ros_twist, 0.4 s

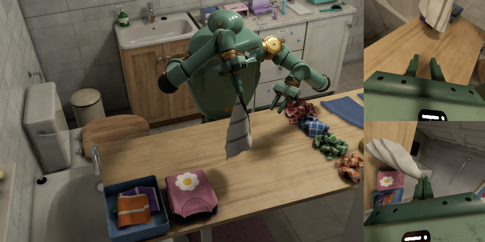R 563 -118 432, 70 4 -71, 58 55 60, 2. L 473 98 223, 40 -70 -59, -87 -49 -1, 30. Base. Camera 1690 -587 1243, -77 16 -62, 26 96 -7

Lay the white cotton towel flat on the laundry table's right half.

right_twist: {linear: {x: 0.010, y: 0.001, z: 0.009}, angular: {x: -0.35, y: -0.02, z: 0.37}}
right_gripper: {position: 0.003}
left_twist: {linear: {x: -0.003, y: -0.028, z: -0.004}, angular: {x: -0.06, y: -0.02, z: 0.11}}
left_gripper: {position: 0.030}
cmd_vel: {linear: {x: 0.000, y: 0.000}, angular: {z: 0.000}}
